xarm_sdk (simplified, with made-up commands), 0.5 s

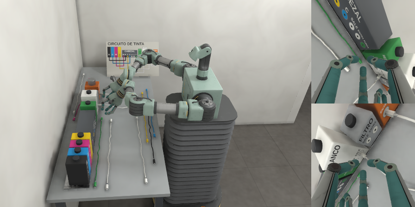R 610 -249 114, 64 0 -77, -77 -1 -64, 24, tips 0 -20 147, 17 10 146, -17 10 147. L 608 -97 113, 64 0 -77, 77 0 64, 24, tips 0 20 147, 17 -10 147, -17 -10 147. Base. Camera 466 1399 1181, -10 -82 -56, -99 9 4
right.set_servo_cartesian([609.7, -249.3, 113.6, -140.1, -0.5, -89.8])
right.set_gripper_position(145)
right.move_thumb(0.0, -20.3, 146.6)
right.move_index(17.2, 10.2, 146.4)
right.move_middle(-17.5, 10.0, 146.9)
left.set_servo_cartesian([608.0, -96.6, 112.9, 140.2, 0.3, 90.1])
left.set_gripper_position(144)
left.move_thumb(0.0, 19.9, 146.8)
left.move_index(17.4, -10.0, 147.1)
left.move_middle(-17.4, -10.0, 147.0)
base.move(0.0, 0.0, 0.0)

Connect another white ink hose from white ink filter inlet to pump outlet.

right.set_servo_cartesian([609.7, -254.9, 111.8, -140.1, 0.0, -89.8])
right.set_gripper_position(143)
right.move_thumb(0.0, -20.1, 146.5)
right.move_index(17.4, 10.1, 146.4)
right.move_middle(-17.8, 10.6, 146.5)
left.set_servo_cartesian([608.2, -102.0, 112.2, 140.2, -0.1, 90.1])
left.move_thumb(0.0, 19.7, 146.8)
left.move_index(17.4, -10.3, 146.9)
left.move_middle(-17.8, -10.1, 147.0)
base.move(-0.1, 23.8, 0.0)
